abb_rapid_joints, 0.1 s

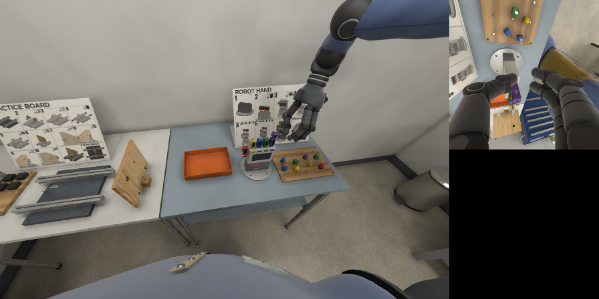R joints 125 46 -119 117 -71 45 -38, 582 -210 219, -37 23 -90, -90 -35 28, 25, tips 0 -24 177, 15 23 178, -15 22 178. Torso joints 580. Base. Camera 133 2 613, 66 6 -75, 9 -100 0
MoveAbsJ [125.1,46.1,-119.2,117.1,-71.4,44.7,-38.3], vmax, fine, tool0;
g_MoveTo 24.7;
Set_thumb [0.0,-24.4,176.6];
Set_index [15.2,23.1,178.3];
Set_middle [-15.2,22.4,178.2];
Set_torso [579.9];
Set_base [0.0,0.0,0.0];

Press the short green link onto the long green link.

MoveAbsJ [124.8,44.1,-123.1,116.0,-72.9,43.2,-50.5], vmax, fine, tool0;
g_MoveTo 24.6;
Set_thumb [0.0,-24.2,176.9];
Set_index [15.2,23.6,178.3];
Set_middle [-15.2,22.4,178.1];
